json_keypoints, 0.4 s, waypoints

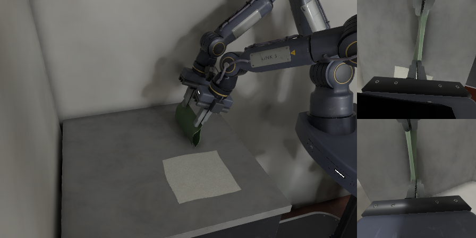R 553 -303 961, 38 0 -92, 92 0 38, 3. L 553 -179 962, 39 -16 -91, -92 0 -39, 3. Camera 855 583 1506, -25 -80 -55, -96 29 1
{"right": {"points": [507.3, -302.7, 1072.1, 542.6, -303.1, 956.9, 563.6, -303.1, 965.6]}, "left": {"points": [506.7, -159.8, 1070.8, 542.5, -178.6, 957.3, 563.3, -178.6, 966.1]}}

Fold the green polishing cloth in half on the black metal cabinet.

{"right": {"points": [446.7, -302.1, 1038.1, 500.3, -302.3, 930.2, 520.0, -302.4, 942.4]}, "left": {"points": [446.6, -159.8, 1037.0, 501.1, -178.6, 931.2, 518.4, -178.6, 942.1]}}
